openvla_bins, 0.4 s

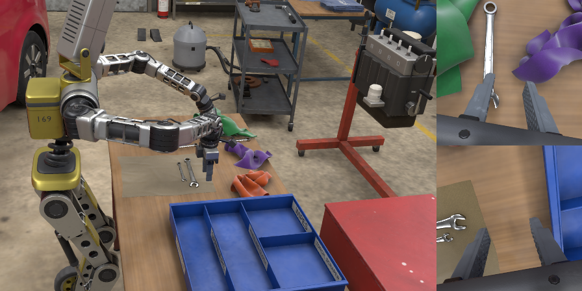R -41 102 1856, -7 87 49, 24 49 -84, 50. L 10 -71 2276, 47 75 47, 7 50 -86, 36. Base. Camera 1130, 7 -87 -49

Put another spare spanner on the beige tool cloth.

128 128 128 128 128 128 116 161 135 163 130 105 96 83 128 128 128
